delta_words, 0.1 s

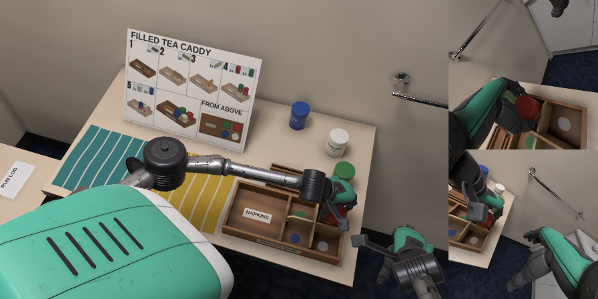R 360 876 317, 0 100 0, 51 0 86, 96, tips 15 -12 123, 21 106 124, 4 106 125, -13 107 122, -28 104 102. L 290 989 484, 0 100 0, -89 0 -46, 51, tips 15 -10 124, 24 -75 125, 6 -77 125, -10 -42 56, -22 -42 51. Base. Camera 1072, 0 82 57, 100 0 0

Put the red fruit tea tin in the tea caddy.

R right 0 L left 1 down 3 close 15t501486499i499507499m500507498r500500500l501500500
